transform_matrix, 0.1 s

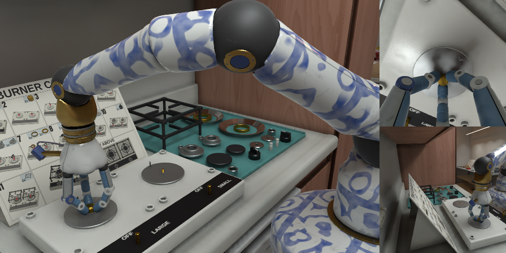R 512 324 66, 0 0 -100, 8 -100 0, 12, tips 0 -13 147, 12 7 146, -13 7 147. Base. Camera -48 649 472, 61 -70 -36, -76 -65 -2
matrix: 0.996 0.084 0.000 0.512 0.084 -0.996 0.003 0.324 0.000 -0.003 -1.000 0.066; gripper: 0.012; thumb: 0.000 -0.013 0.147; index: 0.012 0.007 0.146; middle: -0.013 0.007 0.147
base: 0.000 0.000 0.000

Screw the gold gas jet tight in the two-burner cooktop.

matrix: 1.000 -0.007 0.000 0.513 -0.007 -1.000 0.003 0.323 0.000 -0.003 -1.000 0.065; gripper: 0.000; thumb: 0.000 -0.002 0.141; index: 0.000 0.000 0.139; middle: 0.001 0.000 0.139
